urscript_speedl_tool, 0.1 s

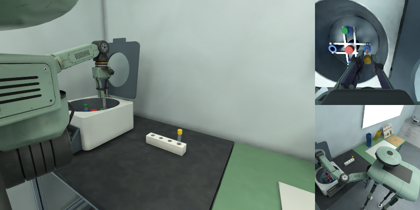R -297 188 853, 0 100 0, 54 0 84, 18. Base. Camera 385, 1 27 96, 100 -2 0

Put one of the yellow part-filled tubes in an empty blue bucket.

speedl(in_tool([0.001, 0.000, 0.043, 0.00, 0.00, 0.00]), a=5)
rq_move(254)
set_base([0.000, 0.000, 0.00])
